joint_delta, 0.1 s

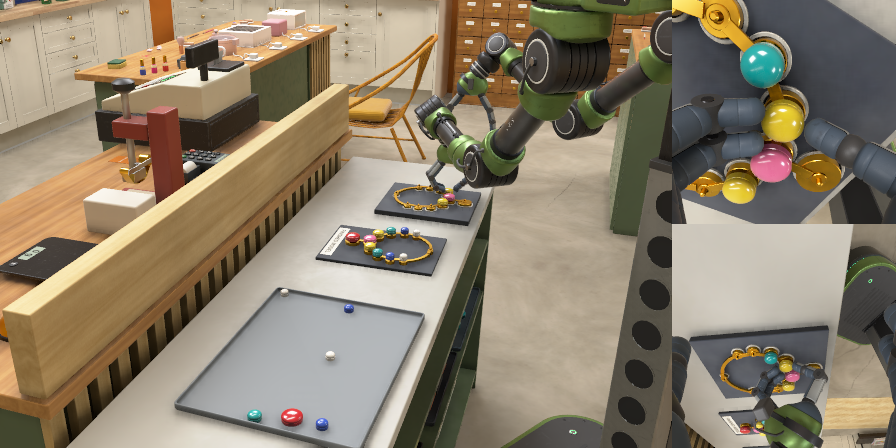R joints 9 41 77 35 -93 153, 700 -231 992, -14 22 -97, -84 -54 0, 126, tips 0 -75 146, 12 74 147, -12 74 147. L joints -22 35 67 38 -106 87, 596 -52 855, 3 4 -100, -57 -82 -5, 24, tips 0 21 129, 12 -20 129, -12 -19 129. Torso joints 595. Base. Camera -711 1380 1608, 72 -57 -41, -62 -79 0

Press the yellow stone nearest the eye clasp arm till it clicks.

L504505504512488507502t500501500i500499500m500500501 B500500500
